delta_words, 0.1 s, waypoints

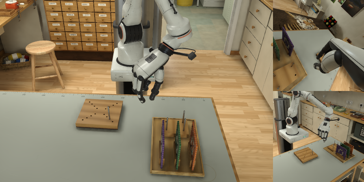R 47 626 876, -3 100 -2, -89 -4 -45, 8, tips 21 45 177, 22 87 178, 9 62 106, -14 57 94, -31 55 85. Base. Camera 772, 0 56 83, 100 -1 0

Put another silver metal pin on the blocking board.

R right 37 near 2 tipnear 1 tipleft 1 open 4t500498500i500503500m500500500r500500499l500500500 B500500500
